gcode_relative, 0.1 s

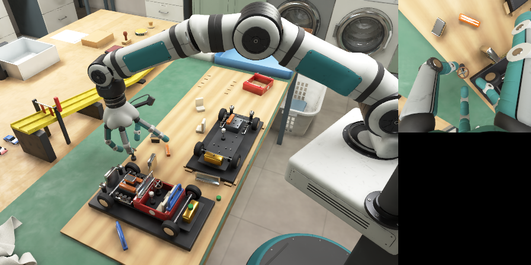R 590 412 81, -13 -6 -99, -39 92 0, 50, tips 0 -33 147, 113 -37 129, 19 27 147, -19 26 147, -108 -35 133. Base. Camera -86 715 730, 57 -50 -65, -66 -75 0

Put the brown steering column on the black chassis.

G91 G1 X0.2 Y0.2 Z-3.3 A0.0 B0.0 C0.5 S48.6
M100 (thumb) 0.0 1.8 -0.5
M100 (middle) -1.1 -1.6 -0.1
M100 (ring) 1.6 -1.6 -0.1
